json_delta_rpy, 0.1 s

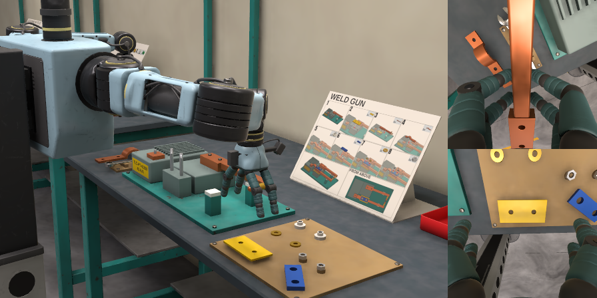R 337 -312 119, 0 0 -100, -13 -99 0, 112, tips 19 -73 127, 19 73 127, -19 73 127, -19 -73 127. L 469 437 174, 0 0 -100, -59 -81 0, 17, tips 19 16 130, 19 -18 131, -19 -17 131, -19 16 131. Base. Camera -527 -1288 611, 61 75 -27, 78 -63 1

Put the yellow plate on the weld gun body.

{"right": {"position": {"x": 0.2, "y": -0.3, "z": -14.0}}, "left": {"grip": 0.02}}
